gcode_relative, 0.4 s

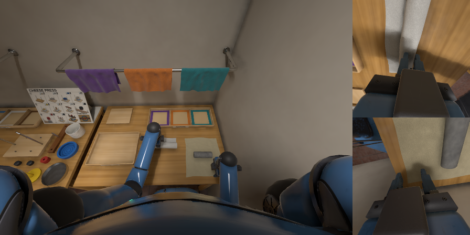R 267 -251 67, 0 0 -100, 100 -3 0, 50. L 456 115 56, 0 0 -100, -100 3 0, 18. Base. Camera 102 -2 858, 59 -2 -80, -3 -100 0

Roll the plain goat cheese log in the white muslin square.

T2 G91 G1 X22.6 Y0.0 Z0.8 A0.0 B0.0 C0.0 S18.3
